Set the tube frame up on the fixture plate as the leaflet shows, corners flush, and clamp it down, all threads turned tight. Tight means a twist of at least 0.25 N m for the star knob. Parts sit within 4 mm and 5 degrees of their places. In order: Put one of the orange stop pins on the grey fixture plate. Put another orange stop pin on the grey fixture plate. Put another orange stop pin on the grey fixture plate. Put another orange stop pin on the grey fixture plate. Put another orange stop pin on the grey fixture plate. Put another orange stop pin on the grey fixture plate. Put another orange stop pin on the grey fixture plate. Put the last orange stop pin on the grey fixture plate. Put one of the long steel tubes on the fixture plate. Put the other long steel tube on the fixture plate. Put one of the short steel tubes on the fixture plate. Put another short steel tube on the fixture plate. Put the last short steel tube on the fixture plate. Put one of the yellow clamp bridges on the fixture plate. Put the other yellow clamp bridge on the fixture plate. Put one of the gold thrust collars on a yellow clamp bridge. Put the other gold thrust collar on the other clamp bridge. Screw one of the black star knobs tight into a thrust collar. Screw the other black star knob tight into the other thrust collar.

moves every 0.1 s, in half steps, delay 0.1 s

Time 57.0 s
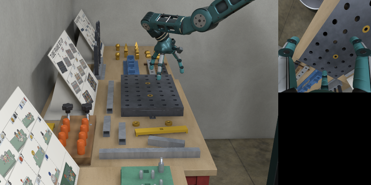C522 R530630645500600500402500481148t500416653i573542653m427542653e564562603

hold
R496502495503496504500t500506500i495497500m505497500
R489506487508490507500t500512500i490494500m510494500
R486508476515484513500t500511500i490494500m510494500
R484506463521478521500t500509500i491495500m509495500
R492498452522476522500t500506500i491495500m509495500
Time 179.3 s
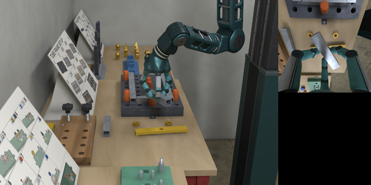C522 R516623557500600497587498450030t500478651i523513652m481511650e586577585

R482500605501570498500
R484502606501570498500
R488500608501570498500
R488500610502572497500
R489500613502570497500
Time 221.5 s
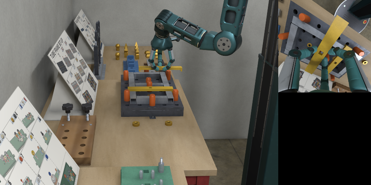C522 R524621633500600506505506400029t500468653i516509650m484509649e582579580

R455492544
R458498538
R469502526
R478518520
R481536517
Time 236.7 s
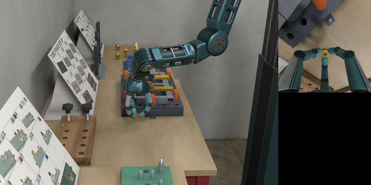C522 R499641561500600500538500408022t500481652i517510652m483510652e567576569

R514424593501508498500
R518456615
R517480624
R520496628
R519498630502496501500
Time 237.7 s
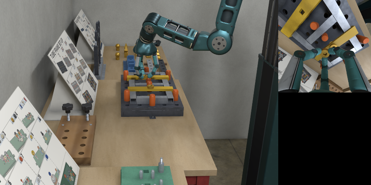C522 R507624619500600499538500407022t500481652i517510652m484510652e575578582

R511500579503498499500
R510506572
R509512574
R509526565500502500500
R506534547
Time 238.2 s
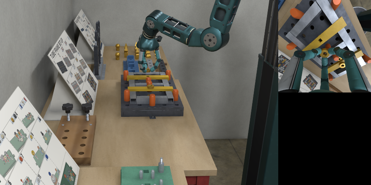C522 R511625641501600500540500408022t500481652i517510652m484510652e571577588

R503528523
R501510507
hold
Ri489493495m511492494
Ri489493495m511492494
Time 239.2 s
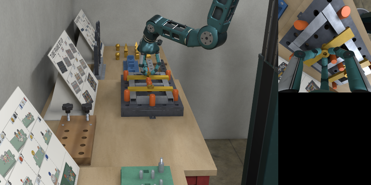C522 R511632648500600500539500408022t500481652i517510652m484509652e570576591

Rm510492494
Ri490493495m510492494
Ri490493495m510492494
R500502500t500504499i495497498m505496498
Rt500499500i499500500m500500501
Ri501500500m499500500
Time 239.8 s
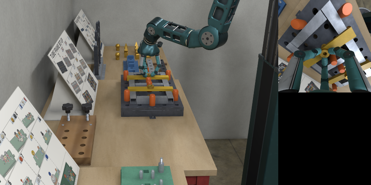C522 R511633647499600500539501408023t500480652i517510652m484510652e571576590

Rt500499500i502501500m499501500
R500500500t500498500i502501500m498501500
R500498500t500497500i503502500m497501500
R499484497t500491500i509505500m491505500
R497462494500498500500t500489500i510506500m489506500
R484450475500492500500
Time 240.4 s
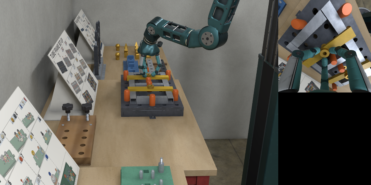C522 R511632647499600500539501408033t500475652i522512652m479512652e571576590

R464456445500480500500
R457472430500476500500t500498500
R460486436500476500500
R465496444500480500500
R463500443498478499500
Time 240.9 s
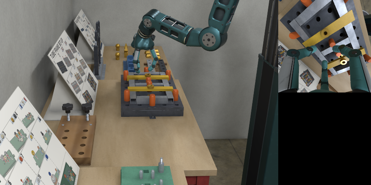C522 R503623635499600501552501415052t500466652i530517652m470517652e570577587

R456500432498474499500
R445500414500468500500
R437500400500464500500
R432500396500460500500
R431500395498460499500
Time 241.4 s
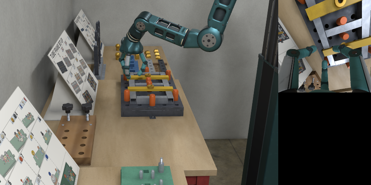C522 R491623615500600501572501431052t500466652i530517652m470517652e566576584

R433500394497462501500
R433500394497464501500
R432500396499466502500
R432500396500468500500
R433500394500470500500
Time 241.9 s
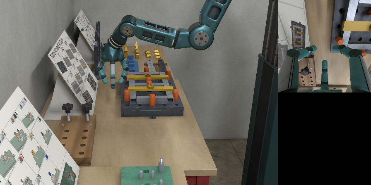C522 R473623587500600501591500459052t500466652i530517652m470517652e555573578

R435500395497472501500
R434500397497472501500
R442498410499476502500
R455498429499484502500
R473500455499492502500
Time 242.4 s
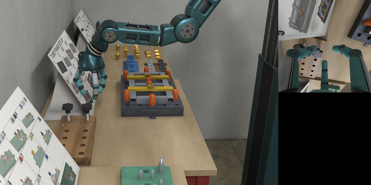C522 R457623561500600501599500483052t500466652i530517652m470517652e539564569

R487498481499496502500
hold
R501500503
hold
hold
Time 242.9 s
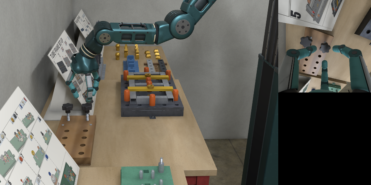C522 R453623555500600500599500487052t500466652i530517652m470517652e535560566

hold
R503520499
R503540499
R503548499
R500540500
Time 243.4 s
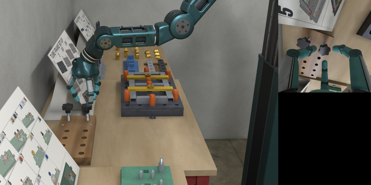C522 R453629555500600500599500487052t500466652i530517652m470517652e535560566

R500526500
R500508500500500500500
R500500500
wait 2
Rt500503500i498499500m502499500
R500502500t500508500i494496500m507496500
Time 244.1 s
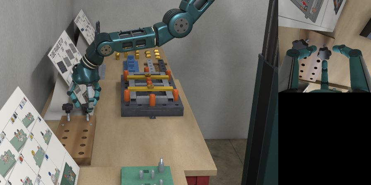C522 R453633555500600500599500487052t500466652i530517652m470517652e534559566

Rt500512500i490495500m510494500
R500498500t500512500i490494500m510494500
R500494500t500505500i492495500m504498500
R500490500t500504498i496497498m505497497
R500472500t500512494i486492492m516491492
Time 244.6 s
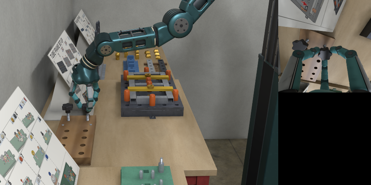C522 R453633555500600500599500487035t500476654i523513653m477513654e534559566

R501448503t500520490i477487486m525486486
R505426519500504500500t500521489i474485484m527485484
R512418539500508500500i475486485
R519430564500514500500
R523454577499516497500
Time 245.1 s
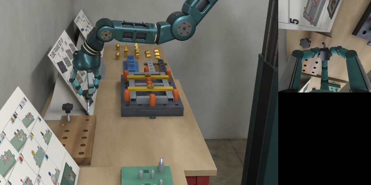C522 R454619559499600500599501485032t500477652i521512652m479512652e537562568

R520476571499516497500
R517486555501514498500
R517490555500514500500
R521492569500516500500
R528492589500522500500
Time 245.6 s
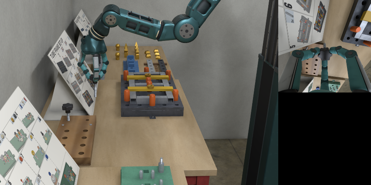C522 R460612576500600500596500471032t500477652i521512652m479512652e542566575

R533490608503526499500
R536492616501528498500
R536494616500530500500
R536496612500530500500
R533498608503528499500
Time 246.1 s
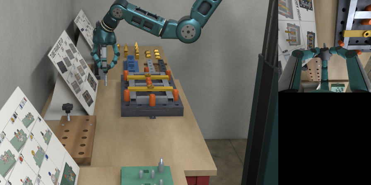C522 R467610599500600499588500453032t500477652i521512652m479512652e546568584

R527498591503524499500
R521498569500518500500
R511498538500510500500
R504500514
hold
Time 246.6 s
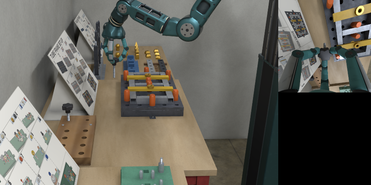C522 R474609623500600499576500435032t500477652i521512652m479512652e548568591

hold
hold
hold
B496500500
B484500500
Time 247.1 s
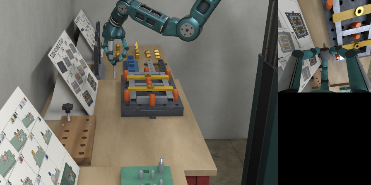C522 R474609623500600500576500435032t500477652i521512652m479512652e548568591

B468500500
B454500500
B447500500
B447500500
B455500500
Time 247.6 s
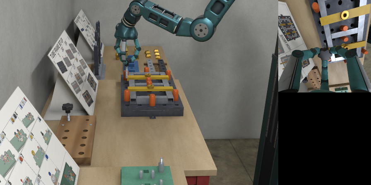C522 R491610624500600500576500435032t500477652i521512652m479512652e565568592

B469500500
B486500500
hold
hold
hold
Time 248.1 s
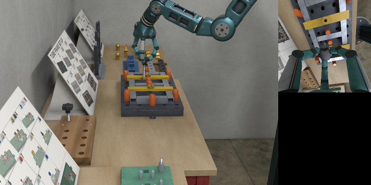C522 R506609625500600500576500435032t500477652i521512652m479512652e579568592

hold
hold
hold
hold
hold
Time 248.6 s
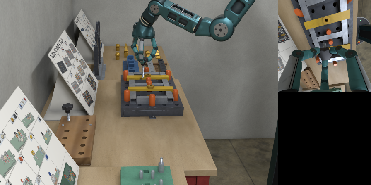C522 R505609625500600500576500435032t500477652i521512652m479512652e579568592

hold
hold
R510486524500506500500
R519476552500514500500
R527482586500522500500
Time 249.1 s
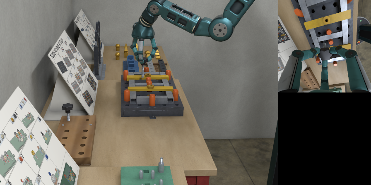C522 R505609626500600500575500434032t500477652i521512652m479512652e579568593

R532498603500526500500
R528518589500522500500
R519532556500514500500
R510526524
R503510506
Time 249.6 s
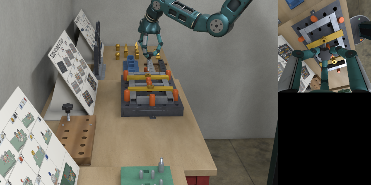C522 R512609646500600499562499422032t500477652i521512652m479512652e579566601

hold
hold
R497510498501500498500
R494520499t500520491i474487485
R494526499i474487485
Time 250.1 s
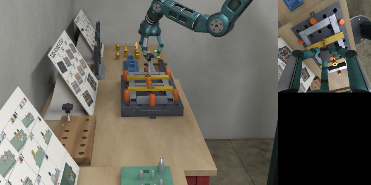C522 R512612648501600500561500421032t500477652i521512652m479512652e579566601

R496524500i474487485
R500516500i474487485
Ri474487485
Ri474487485
R500500500i474487485
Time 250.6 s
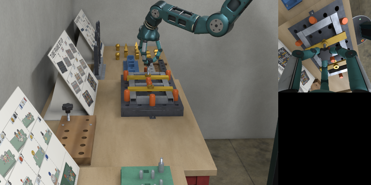C522 R511617647501600500561499421032t500477652i521512652m479512652e579566601

R500504500i474487485
R500522500i474487485
R501540503i474487485
R501546503i474487485
R499538502i474487485
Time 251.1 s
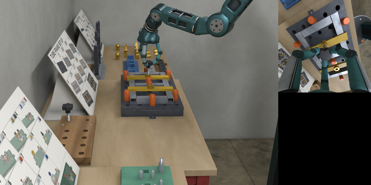C522 R511621648501600500561499421032t500477652i521512652m479512652e579566601

R500522500i474487485
Ri474487485
Ri474487485
Ri474487485
Ri474487485
Ri474487485
R502500501498524499500t500518492i477489488m523487487
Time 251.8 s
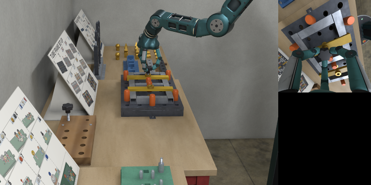C522 R511626648501600500561500421032t500477652i521512652m479512652e579566601

R502500501492568498500t500516493i479490489m521488488
R502500501488604498500t500514494i481491491m519489490
R501500503481620496500i482492491
R503500502477622501500t500513495i483492492m518490491
R503500502475622507500t500512495i483492492
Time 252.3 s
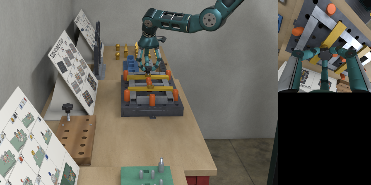C522 R511626648500600491503491400032t500477652i522512652m478512652e570560604

R504500500478622511500i483492492
R504500497481622514500t500511496i482492491
R503500495487622515500t500510497i482492491
R500498496494622510500i482492491
R498500495497622505500i482492491
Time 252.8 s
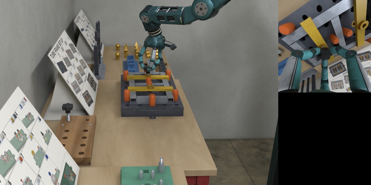C522 R512626648476596488416473454032t500478651i522513652m478513653e566553612

R496500495498622503500t500509498i482493492
R495500497500622504500i482493492m519490490
R494500499500622504500i482493492
R494500499500622504500i482493491m519490489
R493500501502622505500i482493491m519490490
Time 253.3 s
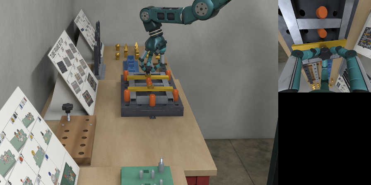C522 R512626647476596514415472544033t500478651i522513652m477513653e565552612

R494500503503622504500t500508498i482493491m520490490
R494500503503622504500i481493491m520490490
R494500506503624502500i481493491m520490489
R496500507503624502500i481493491m520490489
R498500508504624500500i481494491m520490489
